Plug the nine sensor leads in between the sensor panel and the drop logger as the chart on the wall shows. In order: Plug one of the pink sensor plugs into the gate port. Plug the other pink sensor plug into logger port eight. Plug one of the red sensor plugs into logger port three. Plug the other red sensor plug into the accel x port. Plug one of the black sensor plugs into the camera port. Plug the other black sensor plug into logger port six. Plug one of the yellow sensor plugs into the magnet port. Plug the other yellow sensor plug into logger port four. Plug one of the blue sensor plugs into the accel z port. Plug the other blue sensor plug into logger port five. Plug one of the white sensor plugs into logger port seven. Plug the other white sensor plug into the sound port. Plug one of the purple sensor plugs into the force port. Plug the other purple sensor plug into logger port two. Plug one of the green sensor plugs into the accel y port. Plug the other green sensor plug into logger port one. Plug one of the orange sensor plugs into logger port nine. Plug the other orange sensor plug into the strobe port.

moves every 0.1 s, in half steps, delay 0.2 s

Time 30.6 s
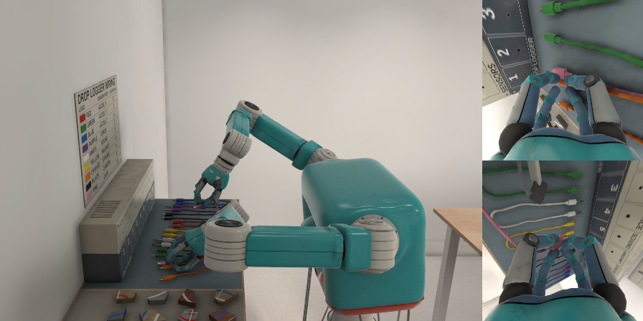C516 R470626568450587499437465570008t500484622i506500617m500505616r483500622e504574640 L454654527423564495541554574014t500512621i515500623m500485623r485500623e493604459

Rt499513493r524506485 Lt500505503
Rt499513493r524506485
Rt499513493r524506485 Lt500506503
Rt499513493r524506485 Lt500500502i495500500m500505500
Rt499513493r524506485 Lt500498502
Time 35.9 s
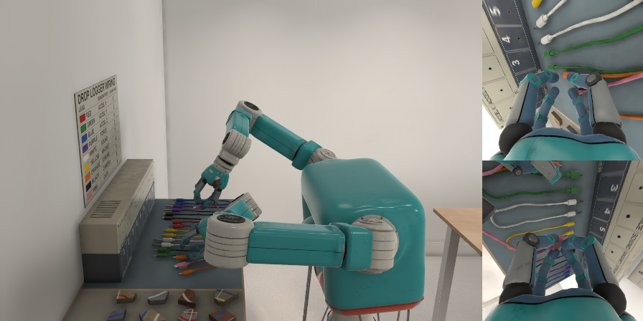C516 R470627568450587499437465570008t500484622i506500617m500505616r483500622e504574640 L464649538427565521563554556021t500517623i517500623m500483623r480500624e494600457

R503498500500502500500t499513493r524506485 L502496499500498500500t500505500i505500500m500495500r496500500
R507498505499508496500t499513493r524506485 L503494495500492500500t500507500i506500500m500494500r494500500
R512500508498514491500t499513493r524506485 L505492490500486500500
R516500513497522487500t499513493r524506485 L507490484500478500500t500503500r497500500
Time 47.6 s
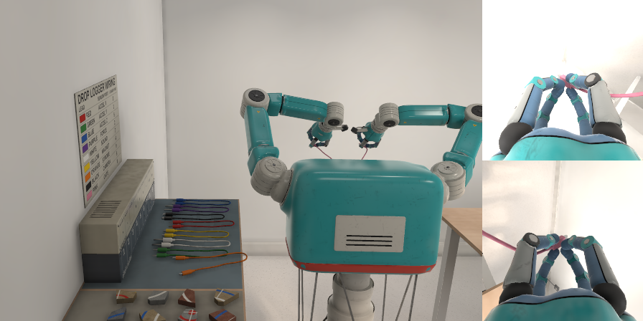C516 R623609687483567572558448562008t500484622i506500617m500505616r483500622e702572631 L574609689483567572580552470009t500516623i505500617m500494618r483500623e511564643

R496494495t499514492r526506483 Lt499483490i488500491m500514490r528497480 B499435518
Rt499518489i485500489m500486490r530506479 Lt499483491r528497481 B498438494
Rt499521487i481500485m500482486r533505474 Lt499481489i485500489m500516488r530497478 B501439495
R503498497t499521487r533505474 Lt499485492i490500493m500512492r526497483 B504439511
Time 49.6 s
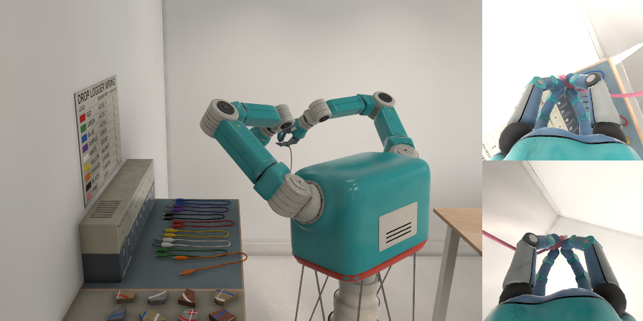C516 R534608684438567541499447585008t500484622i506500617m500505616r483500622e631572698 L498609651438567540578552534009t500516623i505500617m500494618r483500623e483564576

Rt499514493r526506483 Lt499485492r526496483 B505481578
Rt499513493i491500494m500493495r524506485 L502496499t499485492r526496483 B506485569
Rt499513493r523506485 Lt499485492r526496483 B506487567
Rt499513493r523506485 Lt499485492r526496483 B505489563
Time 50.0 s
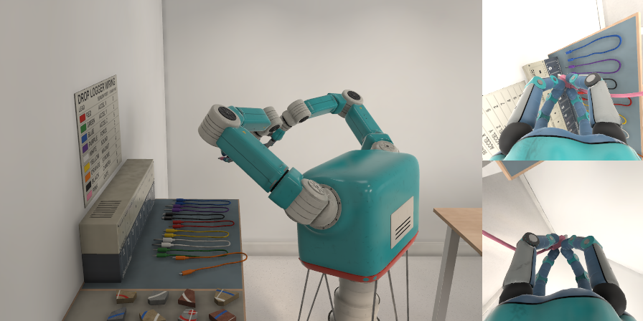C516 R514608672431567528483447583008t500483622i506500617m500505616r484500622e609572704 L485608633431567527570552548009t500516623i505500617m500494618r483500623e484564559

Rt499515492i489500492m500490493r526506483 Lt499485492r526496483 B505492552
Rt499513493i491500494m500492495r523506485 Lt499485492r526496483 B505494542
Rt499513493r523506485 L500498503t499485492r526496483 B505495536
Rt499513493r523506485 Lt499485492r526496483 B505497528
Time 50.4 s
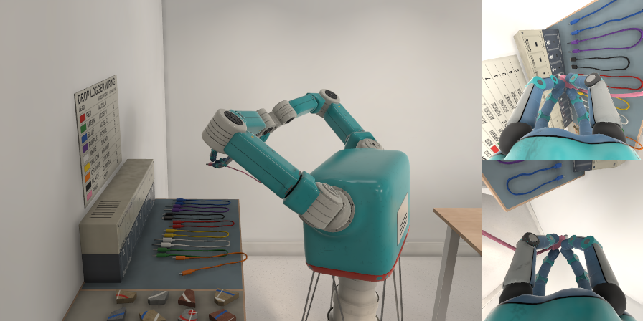C516 R499608659427567516469447579008t500483622i506500617m500505616r484500622e586572707 L476608616427567516561552559009t500516623i505500617m500494618r483500623e488564542

R503496500t499513493r523506485 Lt499485492r526496483 B504498519
Rt499513493r523506485 Lt499485492r526496483 B503499510
R506496500t499513493r523506485 L506496500t499485492r526496483
Rt499513493r523506485 Lt499485492r526496483
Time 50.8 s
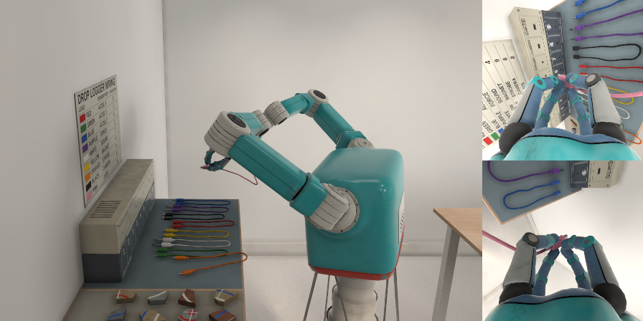C516 R492608654427567511463447577008t500483622i506500617m500505616r484500621e574572707 L473609608427567510557552564009t500516623i505500617m500494618r483500623e491564534

Rt499513493r523506485 Lt499485492r526496483
Rt499513493r523506485 Lt499485492r526496483
Rt499513493r523506485 Lt499485492r526496483
R502496499t499513493r523506485 Lt499485492r526496483
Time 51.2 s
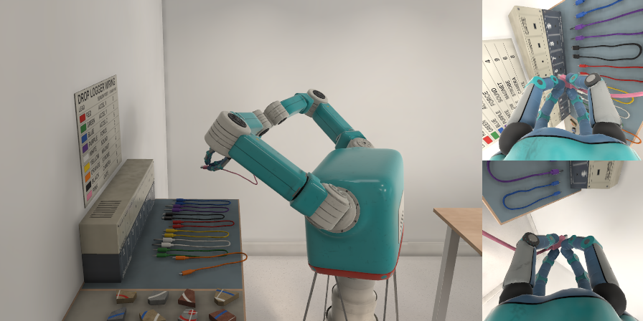C516 R492608654426567511463447577008t500483622i506500617m500505616r484500621e574573707 L473609609426567510557552564009t500516623i505500617m500494618r483500623e491564535

Rt499513493r523506485 Lt499485492r526496483
Rt499513493r523506485 Lt499485492r526496483
Rt499513493r523506485 Lt499485492r526496483
Rt499513493r523506485 Lt499485492r526496483
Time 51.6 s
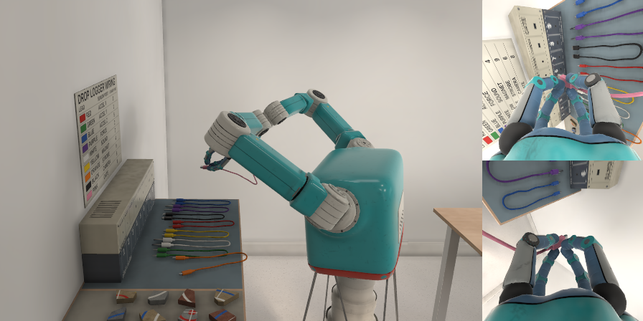C516 R492608654427567511463447577008t500483622i506500617m500505616r484500622e573572707 L473609609426567510557552564009t500516623i505500617m500494618r483500623e491564535

R481502506500498500500t499513493r523506485 L485510504500498500500t499485492r526496483
R450510516500494500500t499513493r523506485 L460528515500494500500t499485492r526496483
R427520522500492497500t499513493r523506485 L443548522499492498500t499485492r526496483
R421524525500492497500t499513493r523506485 L440558522500492497500t499485492r526496483
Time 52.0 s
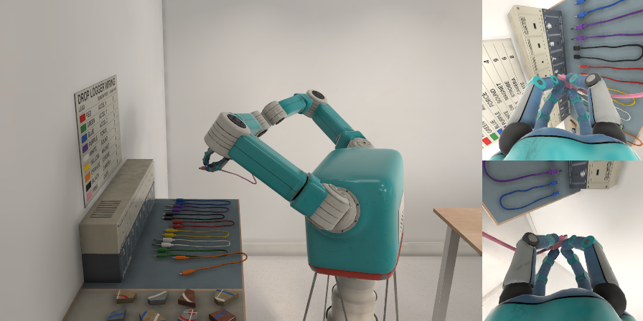C516 R489609655426567510462447576008t500483622i506500617m500505616r484500621e573573707 L470611610426567509556552564009t500516623i505500617m500494618r483500623e490565535

R423526524500492500500t499515492i489500493m500490494r525506483 L444562521502490499500t499485492r526496483
R426528524500492500500t499518490i485500489m500486490r529506479 L450564519500490500500t499485492r526496483
R424530525500492500500t499521487i481500485m500482486r533505474 L452564520500492500500t499485492r526496483
R420528523500492500500t499520488i483500487m500484488r532505476e462526480 L450564519500492500500t499485492r526496483
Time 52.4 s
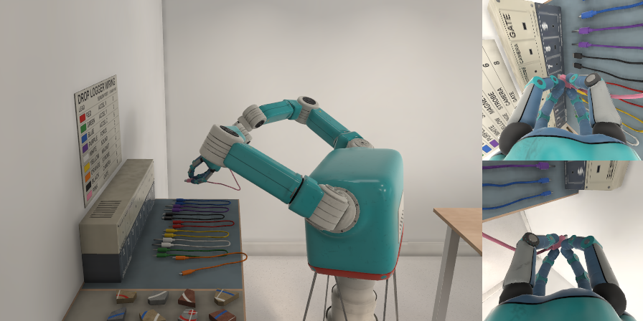C516 R471615660427568505457448574008t500484622i506500617m500505616r484500621e565579706 L457624614427568503552552568009t500516623i505500617m500494618r483500623e487574541

R426522521500492500500t499514492i489500493m500491494r525506483 L446560520500492500500t499485492r526496483
R436514520500492500500t499517490i485500490m500487491r530506479 L439554523502492499500t499485492r526496483
R458508515t499521487i481500485m500483486r533505474 L443540519502492499500t499483491i488500491m500514490r528496481
R484500506t499515492i488500492m500490493r527506482 L454528508t499480488i483500487m500518486r532497476
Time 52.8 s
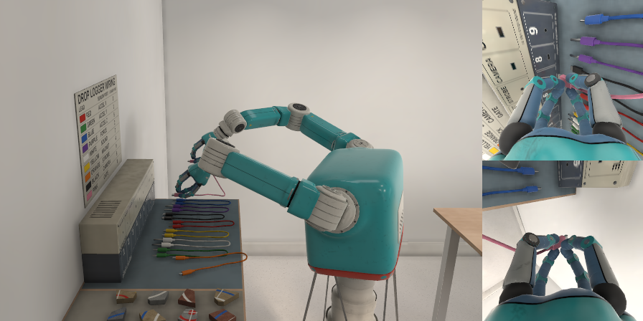C516 R454622665428569500452449571007t500484622i506500617m500505616r483500622e557586702 L445639619427569498547552571009t500516623i505500617m500494618r483500623e485584548

Rt499512494i492500495m500493496r523506485 L466518500t499477485i480500483m500522482r536497471
R503494497t499512494r523506485 L476512499t499482490i487500491m500515490r529496480
Rt499512493r524506485 L486506499t499485492i490500493m500511492r526496483
Rt499513493i491500494m500493495r523506485 L494500500t499486493m500511493r526496483
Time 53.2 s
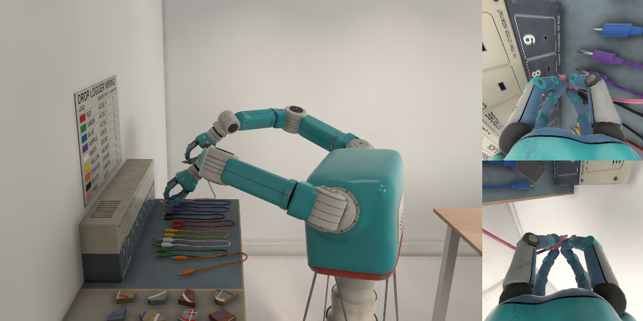C516 R450622666428569499451449570008t500484622i506500617m500505616r484500622e554588699 L435646621428569496545551573008t500515622i504500617m500494618r483500623e485592553

Rt499513493r523506485 Lt499485492r526496483
Rt499513493r523506485 Lt499485492m500512492r526496483
Rt499513493r523506485 Lt499485492r526496483
Rt499513493r523506485 Lt499485492r526496483
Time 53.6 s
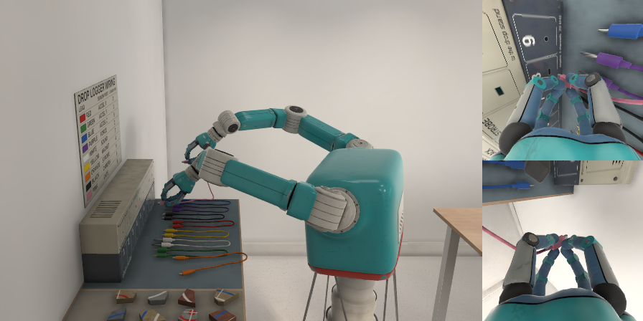C516 R450622666428569499451449571008t500483622i507500617m500505616r484500621e554588699 L434646621428569497546551573009t500516623i504500617m500493618r483500623e484593553

Rt499513493r523506485 Lt499485492r526496483
Rt499513493r523506485 Lt499485492r526496483
Rt499513493r523506485 Lt499485492r526496483
Rt499513493r523506485 L496496498500502500500t499485492r526496483
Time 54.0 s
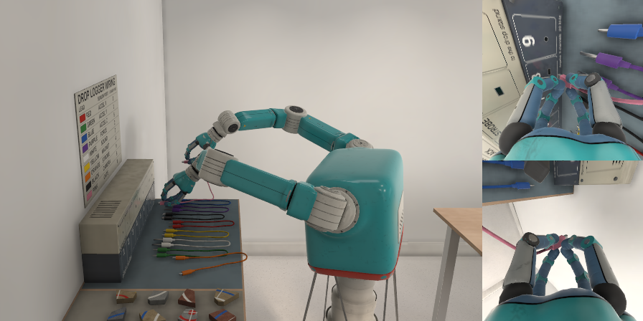C516 R450622666428569499451449571008t500483622i507500617m500505616r484500621e554588699 L434646621428569497546551573009t500516623i504500617m500493618r483500623e484593553

Rt499513493r523506485 L487496498t499485492r526496483
Rt499513493r523506485 L480498498500504500500t499485492r526496483
Rt499513493r523506485 L476498499500506500500t499485492r526496483
Rt499513493r523506485 L476496497t499485492r526496483
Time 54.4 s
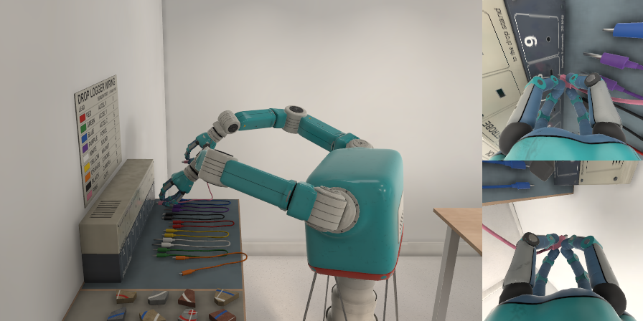C516 R450622666428569499451449571008t500483622i507500617m500505616r484500621e554588699 L431646621428569498547551572009t500516623i504500617m500493618r483500623e484593553

Rt499513493r523506485 L482496497t499485492r526496483
Rt499513493r523506485 L487498500494500500500t499485492r526496483
Rt499513493r523506485 L490500501484500500500t499485492r526496483
Rt499513493r523506485 L490500501484500500500t499481489i486500489m500516488r530496478
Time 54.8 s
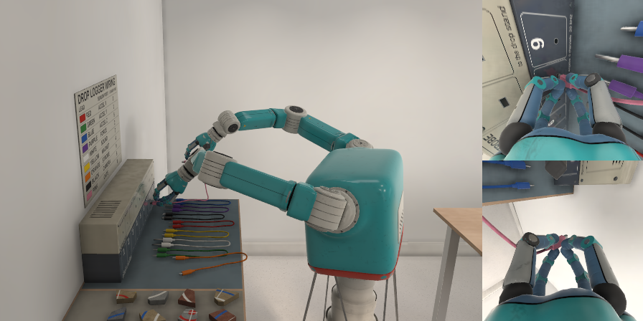C516 R450622666428569499451449571008t500483622i507500617m500505616r484500621e554588699 L427646621428569499548551571009t500516623i504500617m500493618r483500623e484594552

Rt499513493r523506485 Lt499478486i482500485m500520484r534497474
Rt499513493r523506485 L492498496498500501500t499475483i478500481m500524480r537497469
Rt499513493r523506485 Lt499473481i476500477m500527476r540497464
Rt499513493r523506485 Lt499471478i473500473m500529472r543498458
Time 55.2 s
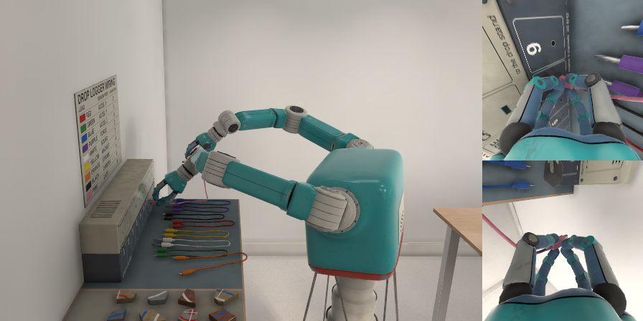C516 R450622666428569499451449571008t500483622i507500617m500505616r484500621e554588699 L426647621428570493549557566008t500515622i504500617m500494617r483500623e486596557

Rt499513493r523506485 Lt499470477i472500471m500530470r543498456
Rt499513493r523506485 Lt499471477r543498456
Rt499513493r523506485 L490498498498500501500t499471478r543498456
Rt499513493r523506485 L486498496t499471478r543498456
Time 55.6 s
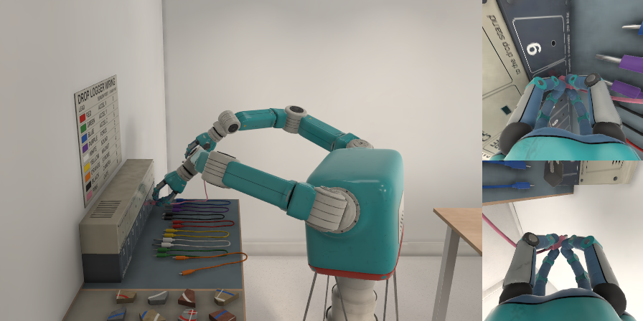C516 R450622666428569499451449571008t500483622i507500617m500505616r484500621e554588699 L426647621428570493549557566007t500514622i503500616m500494617r483500622e486596557

Rt499513493r523506485 L480500496497500503500t499471478r544497456
Rt499513493r523506485 L475500495497498503500t499472478r544497455
Rt499513493r523506485 L475500495t500470476r543500458
R497500500t499513493r523506485
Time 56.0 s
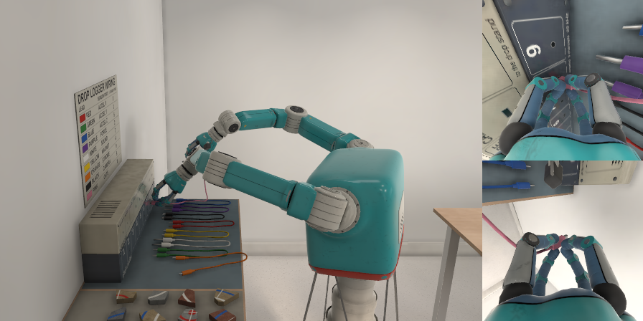C516 R450622666427569499451449571008t500483622i507500617m500505616r484500621e554588699 L426647621429570492549558565006t500513621i503500616m500494617r483500622e487597559

Rt499513493r523506485 L477500491500500503500
Rt499513493r523506485
Rt499513493r523506485
Rt499513493r523506485
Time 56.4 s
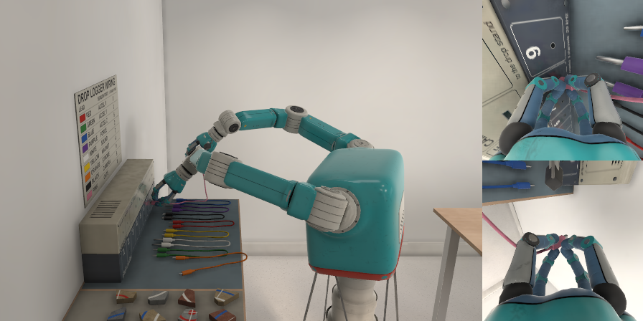C516 R450622666427569499451449571008t500483622i507500617m500505616r484500621e553588699 L425647622429570491550558564006t500513621i503500616m500494617r482500622e487597559

Rt499513493r523506485
Rt499513493r523506485 L478498493
Rt499513493r523506485 L481496493504498505500
Rt499513493r523506485 L485496492507498505500
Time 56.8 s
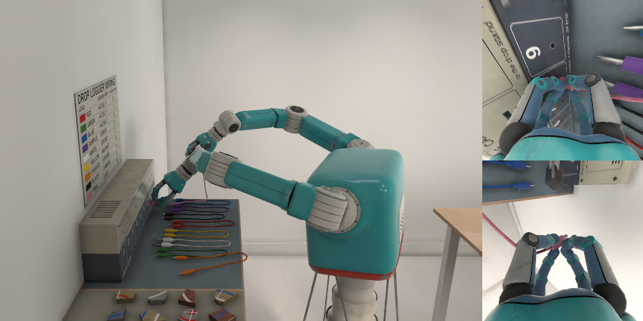C516 R450622666427569499451449571008t500483622i507500617m500505616r484500621e553588699 L425647622429570491550558564006t500513621i503500616m500494617r482500622e487597559

Rt499513493r523506485 L488494492510500505500
Rt499513493r523506486 L489494493508500504500
Rt499513493r523506486
Rt499513493r523506486 L485498495500500503500
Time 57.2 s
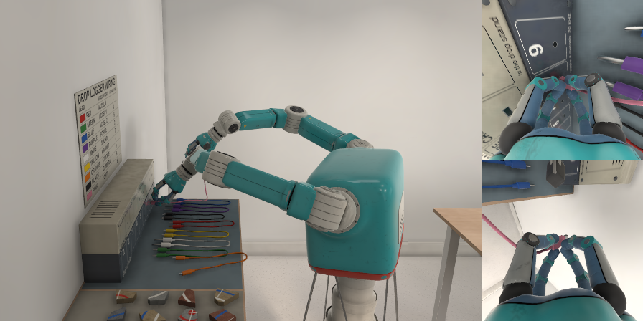C516 R450622666427569499451449571008t500483622i507500617m500505616r484500621e553588699 L426647621428570494549556566006t500513621i503500616m500494617r483500623e486596557

Rt499513493r523506485 L478500495494500502500
Rt499513493r523506485 L476502494491498502500
Rt499513493r523506486
Rt499513493r523506486 L478500493
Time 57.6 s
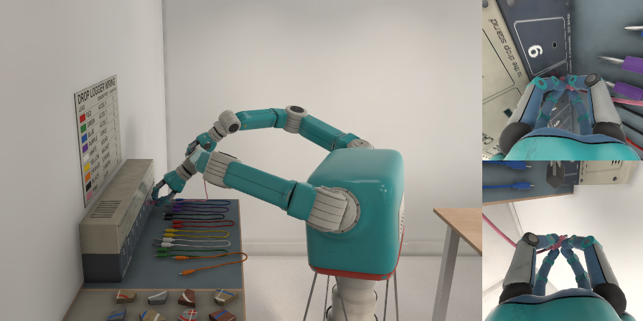C516 R450622666427569499451449571008t500483622i507500617m500505616r484500621e554588699 L425647622429570491550558564006t500513621i503500616m500494617r482500623e487597559

Rt499513493r523506486
Rt499513493r523506486
Rt499513493r523506486
Rt499513493r523506486 Lt500473479i474500473m500529472r543500461
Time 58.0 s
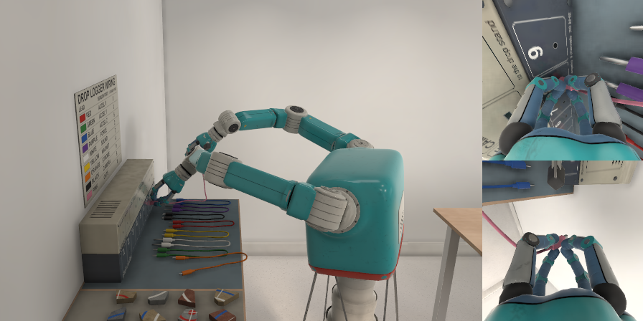C516 R450622666427569499451449571008t500483622i507500617m500505616r484500622e554588699 L424647621429570491549559564005t500513620i503500616m500494617r482500622e487597559

Rt499513493r523506486 L490498495t500485492i485500489m500516489r525500486
Rt499513493r523506486 L499498498t500501500i499500500m500501500r501500500
Rt499513493r523506486 L502498499t500502500i501500500m500499500r499500500
Rt499513493r523506486 L502498499t500503500i503500500m500498500r498500500
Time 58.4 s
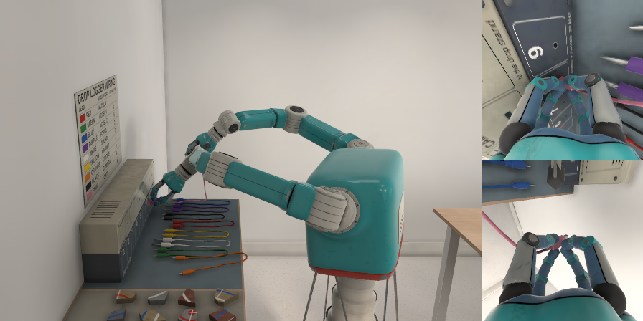C516 R450622666428569499451449571008t500483622i507500617m500505616r484500622e554588699 L425647622428569491549559564007t500514621i503500617m500493618r481500623e487597559

Rt499513493r523506486 L503500500t500503499i503500499m500498499r498500499
Rt499513493r523506486 Li503500499m500498499r498500499
Rt499513493r523506486 L510492499t500502500i502500500r498500499
Rt499513493r523506486 L518478500t500502500
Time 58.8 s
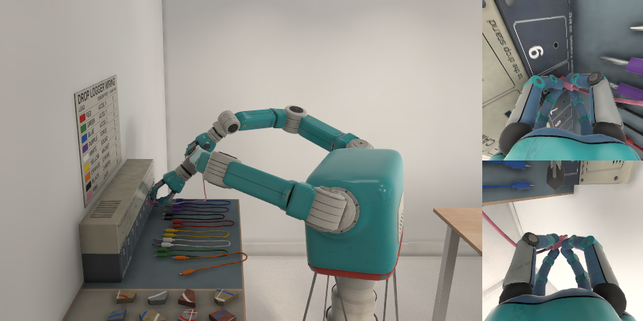C516 R450622666428569499451449571008t500483622i507500617m500505616r484500622e554588699 L425647621428569491548559564015t500518621i507500617m500490618r478500623e487597559

R498496488t499513493r523506486 L529470494t500501500
R491496474t499513493r523506486 L538470486501500502500t500501501i508500503m500495502
R479496450t499513493r523506486 L540472464504498502500t500502502i511500505m500492504
R466494426t499513493r523506486 L541478434505494503500t500503502i512500504m500490504
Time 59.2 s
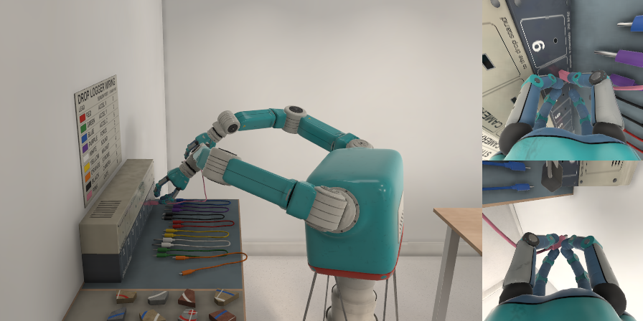C516 R449622664428569499451449571008t500483622i507500617m500505616r484500622e552588698 L430642620428568491548559565018t500519621i509500618m500488618r477500622e486592556

R462494412t499513493r523506486 L542478420505492503500i509500503m500492503
R465494409t499513493r523506486 L542476423505492503500t500502501i506500502m500495502r500500501
R468494419t499513493r523506486 L541472428505494503500
R470494431t499513493r523506486 L540470429505494503500m500498501
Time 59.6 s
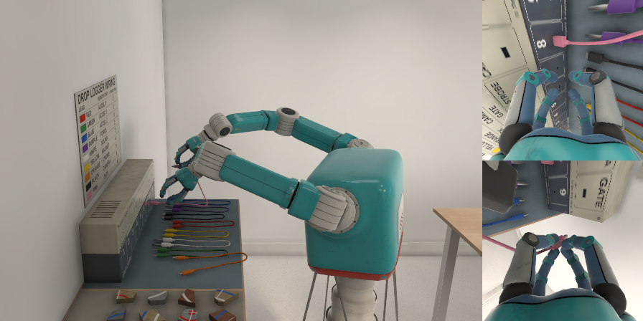C516 R442622648428569499451449570008t500483622i507500617m500505616r484500622e544588688 L438638607427567491544558569029t500522623i520500622m500479622r477500622e483585544

R470498452t499513493r523506486 L542472425505492503500t500501500i502500500
R470506481t499513493r523506486 L545474423505492503500i501500500
R473510496t499513493r523506486 L541480431505494503500e508474438
R476514499t499513493r523506486 L535484439503494503500
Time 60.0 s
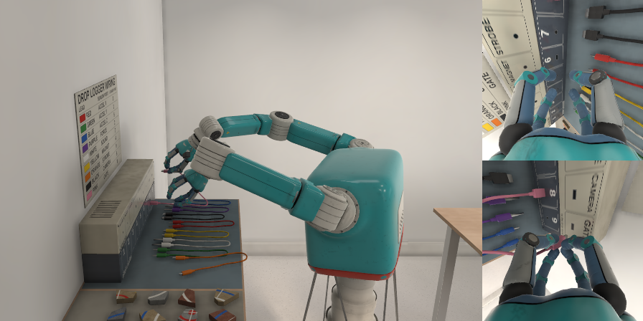C516 R433622636428569500451449571008t500483622i507500617m500505616r484500622e536590671 L448632588425565491539555574033t500523623i523500623m500477623r477500623e482577524

R484510500t499513493r523506486 L523490459501496502500
R494504500t499513493r523506486 L510496484
Rt499513493r523506486 L503496497
Rt499513493r523506486
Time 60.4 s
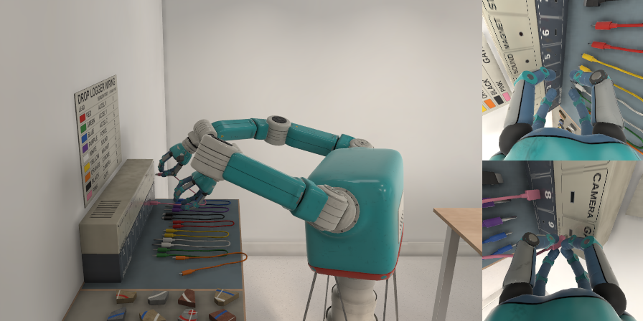C516 R430625636428569499451449570008t500483622i507500617m500505616r484500622e534592667 L453630579424564490536554576033t500523623i523500623m500477623r477500623e483574516

Rt499513493r523506486
Rt499513493r523506486
Rt499513493r523506486
R497496497500500497500t499513493r523506486
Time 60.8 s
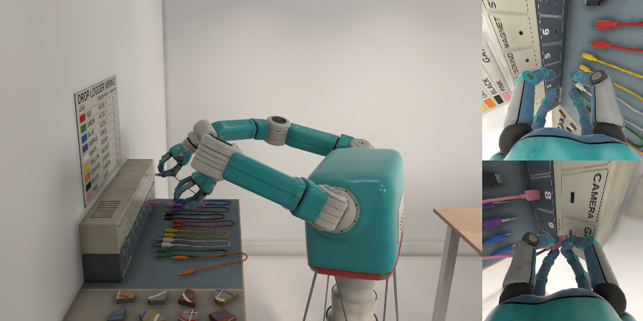C516 R430625636427569499451449570008t500483622i507500617m500505616r484500622e534592667 L453630579424564490536554576033t500523623i523500623m500477623r477500623e484574516

R492496494500500494500t499513493r523506486
R489496493500500494500t499513493r523506486 L502498499
R487496498t499513493r523506486
R487498498507500499500t499513493r523506486
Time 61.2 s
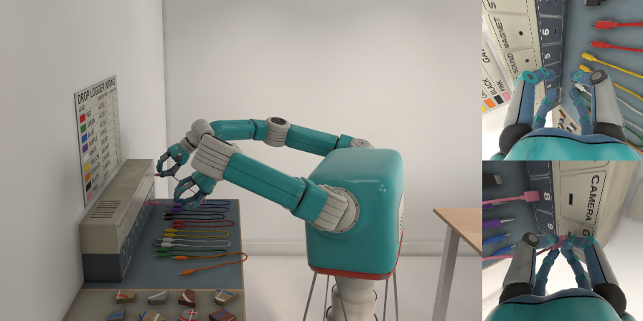C516 R428625635429571499449450570008t500483622i507500617m500505616r484500622e533593664 L453630579424564490536554576033t500523623i523500623m500477623r477500623e484574516

R488500495516500500500t499513493r523506486
R490500495515500503500t499515492i489500492m500490493r525505484
R493500498510500502500t499519490i484500489m500486490r529505480
Rt499521487i481500485m500483486r533505475
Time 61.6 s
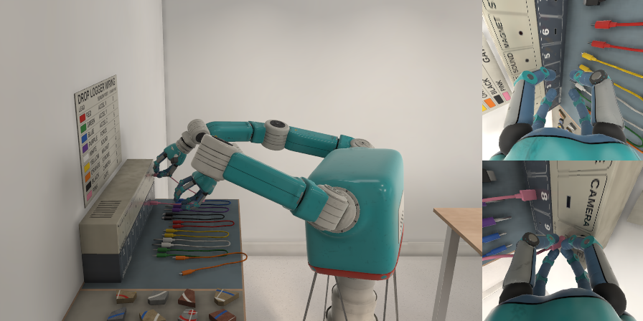C516 R426625634430571505449445566008t500484622i506500617m500505616r483500621e531594655 L454630579424564490536554576033t500523623i523500623m500477623r477500623e483574516

Rt499524484i478500481m500479482r536504470
Rt499526481i475500477m500477478r539504465
Rt499529479i472500473m500474474r541503460
Rt499528479r540504461
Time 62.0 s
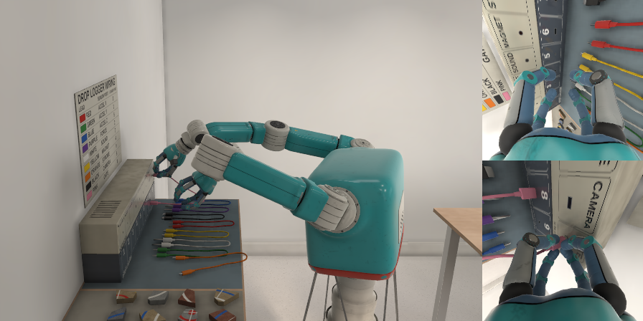C516 R426625634430571506449444565006t500485621i506500616m500504616r483500621e531594654 L454630580424564490536554576033t500523623i523500623m500477623r477500623e483574516

Rt499527479r540504461
R493498501t499527480r541504461
R487500500501500502500t499527480r541504461
R484502500504500502500t499526481r541504461
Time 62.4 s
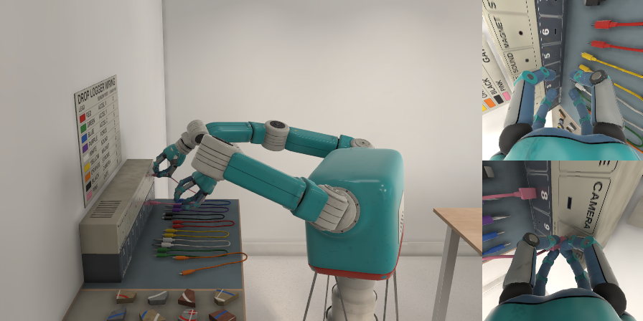C516 R425625634430571506449444565004t500486620i506500616m500504616r483500621e531594654 L454630580424564490536554576033t500523623i523500623m500477623r477500623e483574516

R486502502t499526481r541504461
R488504502t500528478r540500462
hold
hold
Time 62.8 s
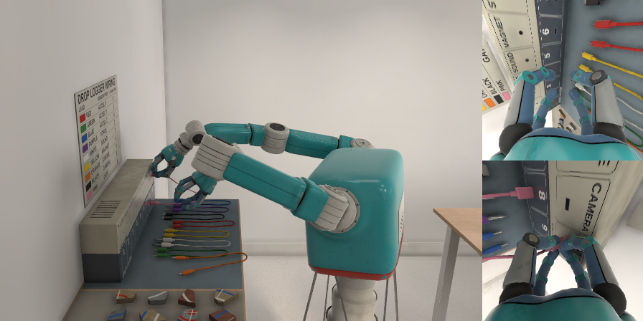C516 R424625634430571508449443564004t500486620i506500616m500504616r483500621e530595649 L454630579424564490536554576033t500523623i523500623m500477623r477500623e483574516

hold
R497500500500500500500
hold
R497500500
hold
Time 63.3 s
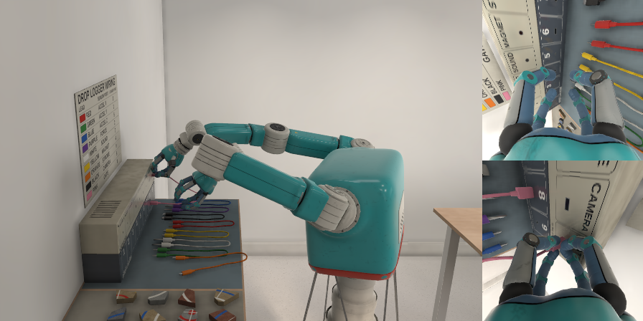C516 R424625634431572508448443564004t500486620i506500616m500504616r483500621e531595649 L454630579424564490536554576033t500523623i523500623m500477623r477500623e483574516

hold
R500498500500500500500
hold
Ri473500473m500476474
Ri475500473m500477474
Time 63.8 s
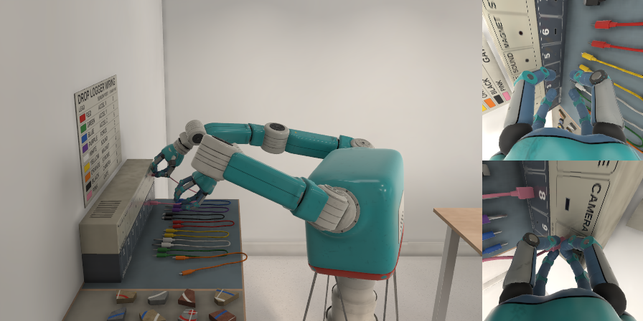C516 R424625634431572508448443564004t500486620i506500616m500504616r483500621e531595649 L453630580424564490536554576033t500523623i523500623m500477623r477500623e483574516

R502496499500500500500t500527479i475500474
Rm500477475
Ri476500475m500478476
Ri477500476
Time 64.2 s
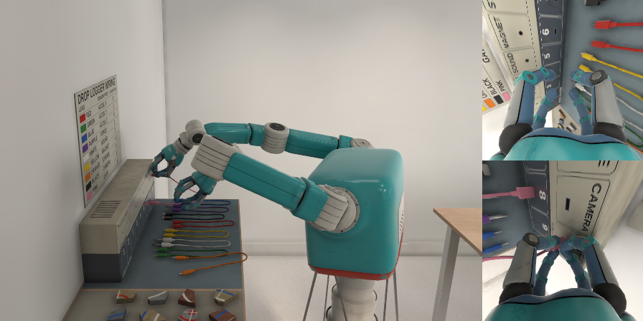C516 R424625634431572508448443564004t500486620i506500615m500503615r483500621e531595649 L453630580424564490536554576033t500523623i523500623m500477623r477500623e483574516

Rt500522485i483500483m500484483r534500474 L503494495
Rt500508496i496500496m500497496r514500494 L508484475
R500498500t500499500i505500501m500505501r499500500 L515470453
R496500501500500503500t500498500i507500502m500507502r498500500 L519460436
